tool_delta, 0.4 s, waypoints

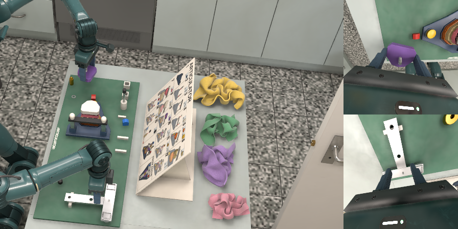R -85 1466 947, 0 100 0, 6 0 100, 50. L -172 1440 1462, 0 100 0, -32 0 -95, 70. Base. Camera 1543, 8 75 66, 99 -10 0

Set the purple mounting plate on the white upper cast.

R500500500 L526545470500501554490 B500500500
